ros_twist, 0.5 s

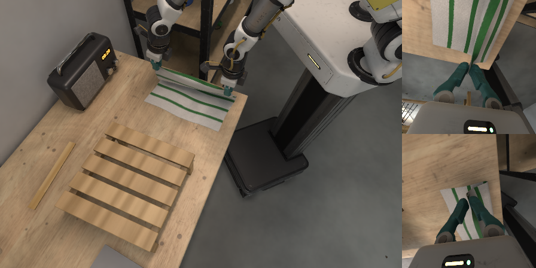R 545 -206 108, 12 -13 -98, -72 -70 0, 2. L 357 -12 108, 0 0 -100, -71 -70 0, 2. Camera 658 425 771, -20 -42 -88, -92 38 3

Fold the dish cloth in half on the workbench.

right_twist: {linear: {x: 0.053, y: 0.062, z: -0.060}, angular: {x: 0.00, y: 0.00, z: 0.00}}
right_gripper: {position: 0.003}
left_twist: {linear: {x: 0.052, y: 0.062, z: -0.060}, angular: {x: 0.00, y: 0.00, z: 0.00}}
left_gripper: {position: 0.003}
